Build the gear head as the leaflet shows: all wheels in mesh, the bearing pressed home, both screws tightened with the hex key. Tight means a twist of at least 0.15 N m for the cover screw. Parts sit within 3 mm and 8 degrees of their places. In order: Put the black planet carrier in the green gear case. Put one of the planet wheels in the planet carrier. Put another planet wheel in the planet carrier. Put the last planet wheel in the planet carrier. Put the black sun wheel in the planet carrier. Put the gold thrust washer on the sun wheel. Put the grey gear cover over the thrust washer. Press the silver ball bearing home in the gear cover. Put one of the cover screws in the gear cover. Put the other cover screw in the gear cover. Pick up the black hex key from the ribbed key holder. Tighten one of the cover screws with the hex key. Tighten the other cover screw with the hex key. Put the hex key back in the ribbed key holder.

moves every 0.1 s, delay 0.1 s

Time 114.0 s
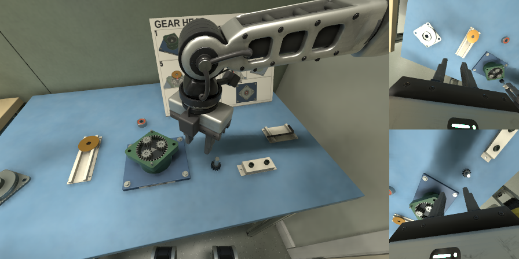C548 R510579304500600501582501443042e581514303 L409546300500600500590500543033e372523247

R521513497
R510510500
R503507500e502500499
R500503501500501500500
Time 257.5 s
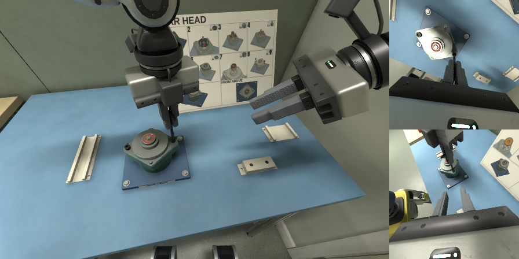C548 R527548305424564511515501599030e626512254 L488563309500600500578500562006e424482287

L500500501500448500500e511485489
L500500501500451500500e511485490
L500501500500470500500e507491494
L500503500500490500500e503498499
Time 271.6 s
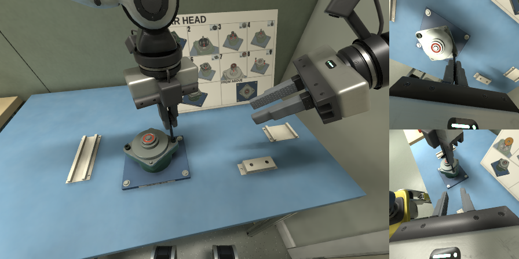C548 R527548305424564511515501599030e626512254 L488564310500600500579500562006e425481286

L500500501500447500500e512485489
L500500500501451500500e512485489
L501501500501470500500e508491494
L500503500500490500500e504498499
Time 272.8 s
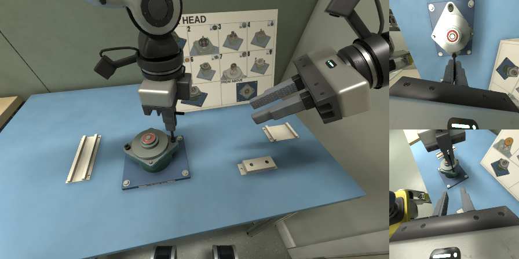C548 R527548305424564511515501599030e626512254 L488565310500600500526500596006e429477284

L500500499500552500500e487515511
L500501499499553500500e489515510
L500501499499553500500e489516510
L500501499499553499500e489516509
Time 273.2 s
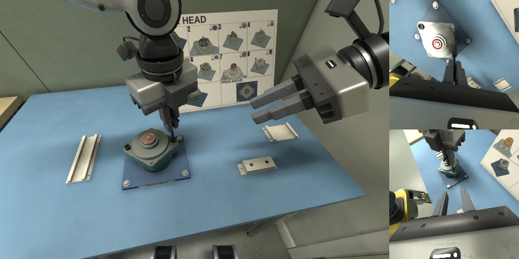C548 R527548305424564511515501599030e626512254 L488565310499600500588500547006e424483288

L500501499499553499500e490516509
L500501499499553500500e492516509
L500501500499553500500e493515508
L499501500499553500500e493515507
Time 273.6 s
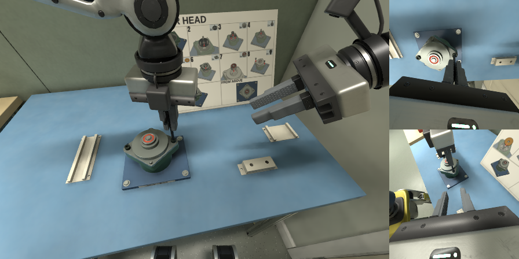C548 R527548305424564511515501599030e626512254 L487565309500600500595500468006e421490292

L499501500500553499500e493514506
L499501499500553500500e494513505
L499501500500553500500e496513505
L499501500499553500500e496513505
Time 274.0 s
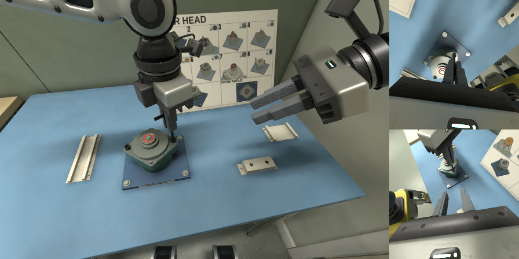C548 R527548305424564511515501599030e626512254 L487565310500600501542500409006e418496294

L499500500499553500500e497512505
L499500500500554501500e498512505
L499500500500554501500e498511505
L499501500500553500500e499510504
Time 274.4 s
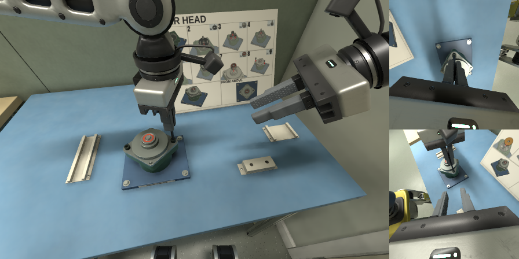C548 R527548305424564511515501599030e626513254 L487566310501600500452500412006e416502297

L500500500500553500500e499510504
L500500500500553501500e500510504
L500500500500553501500e500510503
L500501500500553500500e500510503
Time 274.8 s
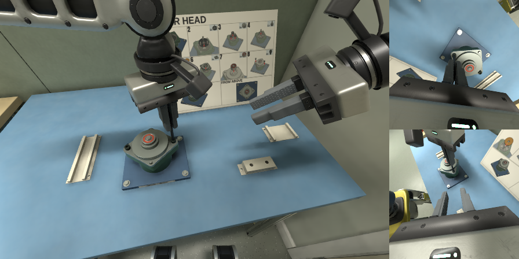C548 R527548305424564511515501599030e626512254 L487565311500600500406500465006e416506298

L500501500500553500500e500509503
L500501500500553500500e500508503
L500501500500553500500e500509503
L500501500500550500500e501508503
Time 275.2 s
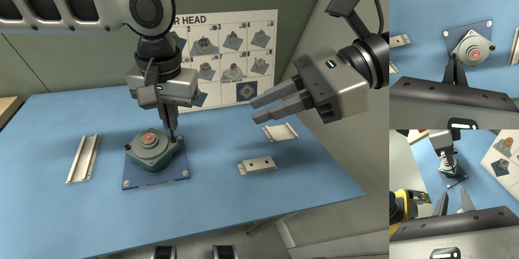C548 R527548305424564511515501599030e626512254 L488566311501600500410501544006e416510299

L500501500500531501500
hold
L499501500500501500500
hold
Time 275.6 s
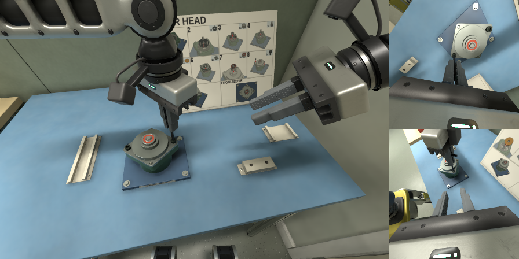C548 R527549305424564511515501599030e626513254 L488566311500600500425500567006e416511300

hold
L500497500500498501500
L499494500500493501500
L499494500500475500500
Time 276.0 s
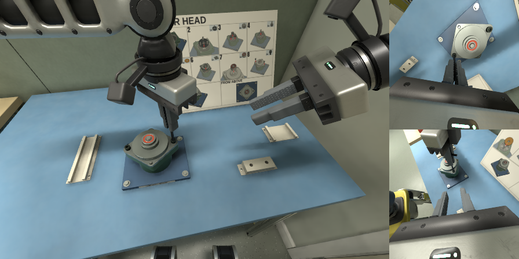C548 R527549305424564511515501599030e626513254 L487565311500600500419500559006e416511300

L500497500500456500500e501491497
L500500500500449500500e502489497
L500500500500448500500e501490497
L500500500500448500500e501491497
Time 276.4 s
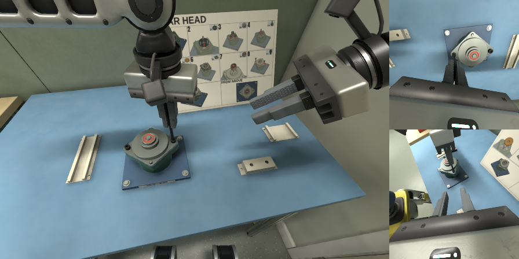C548 R527548305424564511515501599030e626512254 L487564311500600500400500495006e416506298

L500500500500447500500e501491497
L500500500500447500500e501490497
L499500500500448500500e501490496
L499500499500447500500e501490496
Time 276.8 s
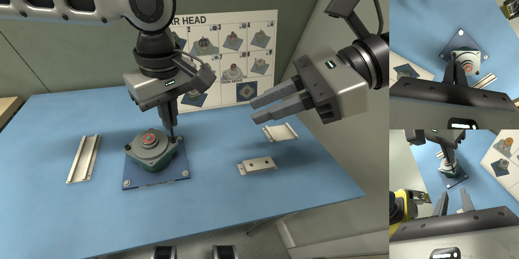C548 R527548305424564511515501599030e626512254 L487564311500600500435500424006e417502297

L499499499500447500500e501489496
L500499499500448500500e502488495
L500500499499447500500e503489495
L500500499500447500500e503489495
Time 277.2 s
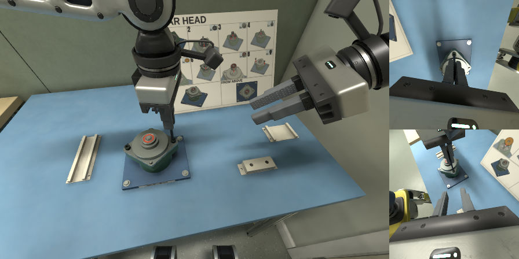C548 R527548305424564511515501599030e626512254 L487564310500600500510500401006e418497295

L501499499500447500500e503488495
L501499499500447500500e504487494
L500499500500447500500e504487494
L500500500500448500500e505487494
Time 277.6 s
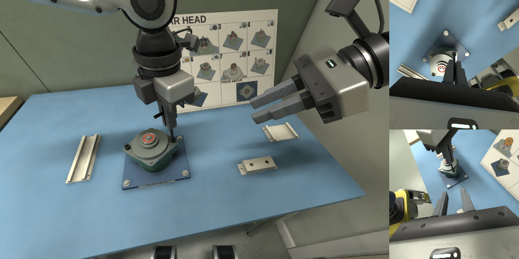C548 R527548305424564511515501599030e626512254 L487563309500600500585500448006e419491292

L501500500500448500500e506486493
L501500500500447500500e507486492
L501500500500447500500e507486492
L501500500500447500500e508485492
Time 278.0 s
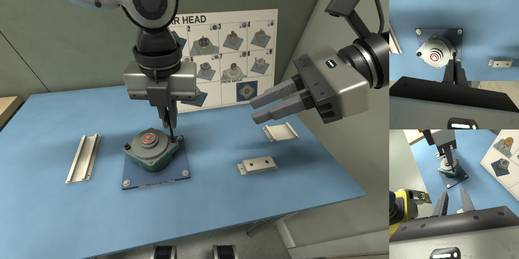C548 R527548305424564511515501599030e626512254 L488563309500600500599500516006e423485289

L500500500500447500500e509485491
L500501500500447500500e510485490
L500500501500448500500e511485490
L501500501501448500500e513484489
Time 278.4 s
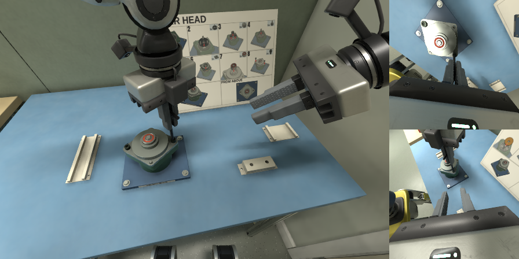C548 R527548305424564511515501599030e626512254 L488564310500600499556501583006e427478285

L501500501501451500500e513486489
L501501500500470500500e509492494
L501503500500490500500
L500504500
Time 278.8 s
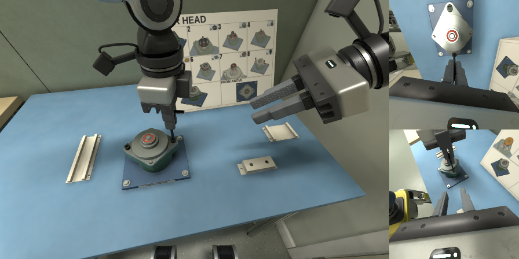C548 R527548305424564511515501599030e626512254 L488564310500600500512500599006e431474282

L500504500500500500500
hold
L500501500
hold
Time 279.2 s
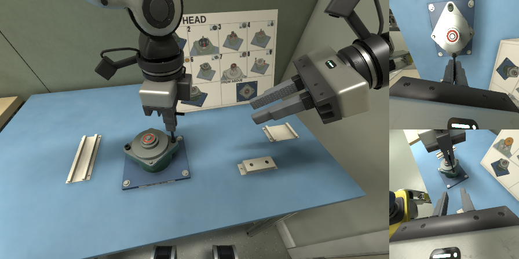C548 R527548305424564511515501599030e626512254 L488566310500600500512500599006e432475282

hold
L500500500500521500500
L500500500500543500500
L500500500499550499500e486515510
L499500500499550499500e488514509
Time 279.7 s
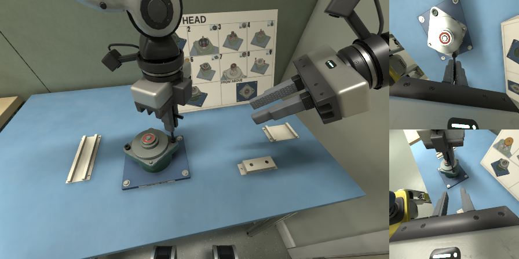C548 R527548305424564511515501599030e626512254 L488566310500600500560500580006e427479286

L499500499500550500500e489514509
L499500499501550500500e490515509
L499500499500550500500e491515508
L499500500499550500500e492514508
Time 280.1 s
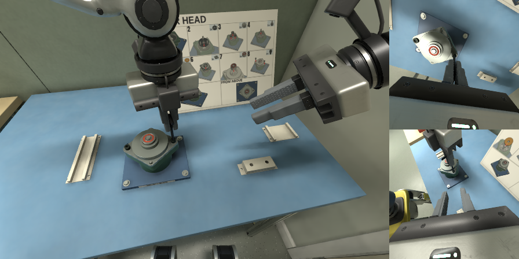C548 R527548305424564511515501599030e626512254 L488565309500600500600500506006e423486290

L499500500499550500500e493514508
L499500499500550500500e494514507
L499501499500551500500e494513506
L499501499500551500500e495513506
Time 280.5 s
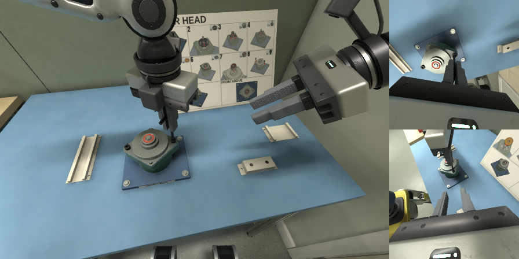C548 R527548305424564511515501599030e626512254 L487566309500600500581500442006e419492293

L499501500500550501500e496513506
L499500500499550501500e497512506
L499500500499550501500e497512505
L499500500500550500500e497511504
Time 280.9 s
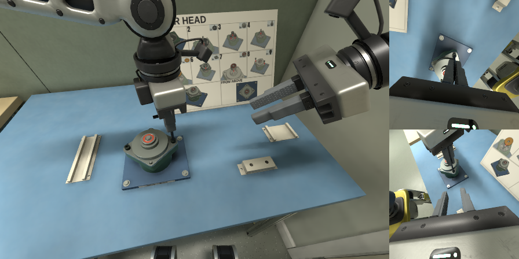C548 R527548305424564511515501599030e626512254 L487566310500600500518500402006e418497295

L500500500500550500500e498510504
L500500500500551501500e499510504
L500500500500551501500e499510504
L500500500499550500500e498510504
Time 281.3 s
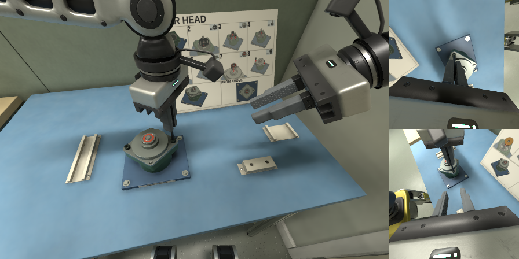C548 R527548305424564511515501599030e626512254 L487565310500600500443500418006e417502297

L500500501499550500500e499510504
L500500501500551500500e499510503
L500500500500551500500e499509503
L500500500500550500500e500508503
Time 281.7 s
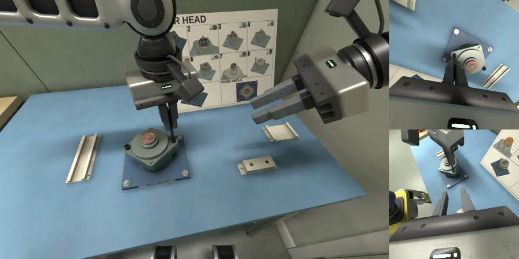C548 R527548305424564511515501599030e626512254 L487566311500600500402500481006e416506298

L500500500500550500500e500508503
L501500500500548500500e500508502
L500500500500536500500e500505502
L500500500500522500500
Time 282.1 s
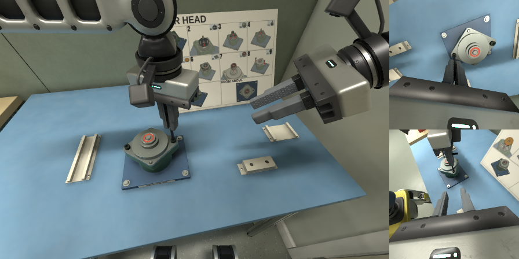C548 R527548305424564511515501599030e626512254 L488566311500600499412500547006e416509299

L500500500501516500500
L500500499500516500500
L500500500500516500500
L500500500500515500500
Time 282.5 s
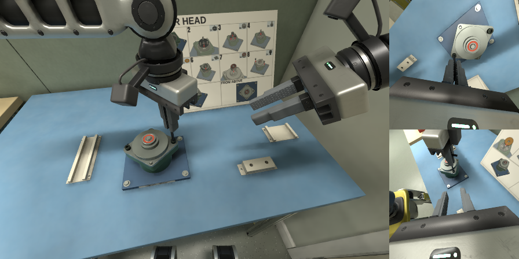C548 R527549305424564511515501599030e626513254 L488566311500600500428500570006e416511300

L500500500500515500500
L500501500500516500500
L500501500500516500500
L500501499500515500500e500499499
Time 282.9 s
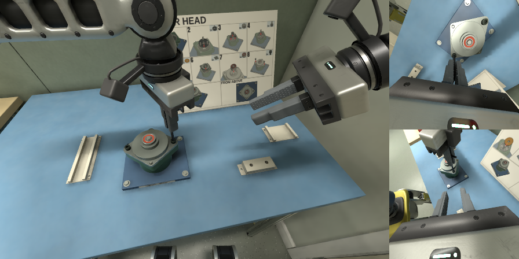C548 R527549305424564511515501599030e626512254 L488566311500600500447500585006e416513300

L500500500500494500500e500499500
hold
hold
hold
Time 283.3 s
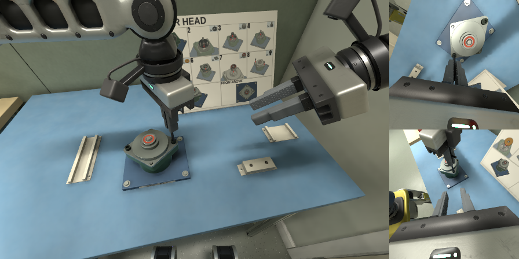C548 R527549305424564511515501599030e626513254 L488567311500600500440500580006e416513300

hold
L500499500500507500500
L500499500500513500500
L501500500500515500500
L501501500500515500500
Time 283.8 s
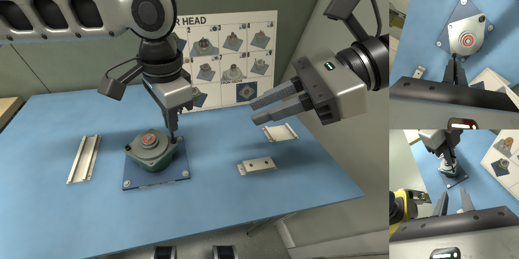C548 R527549305424564511515501599030e626513254 L488566311500600500453500588006e416514301

L500501500500514500500
L500501500500511500500
L500501500500506500500
hold
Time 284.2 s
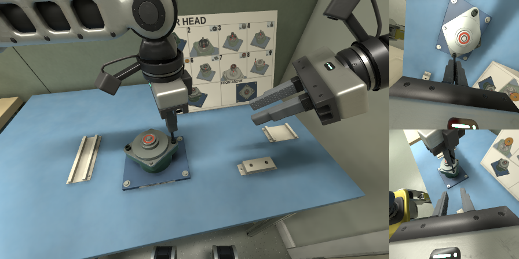C548 R527549305424564511515501599030e626513254 L488566311500600499466501594006e416515301

hold
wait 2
L499500500500499500500
L499500500500495500500
L500500500500491500500
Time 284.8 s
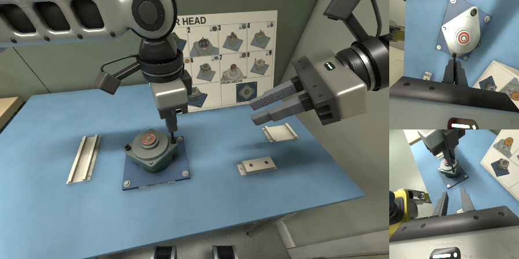C548 R527549305424564511515501599030e626513254 L488566311500600499463501593006e416515301

L500500500500488500500e500495499
L500499500500490500500
L500496500501494500500
L500491500501496501500
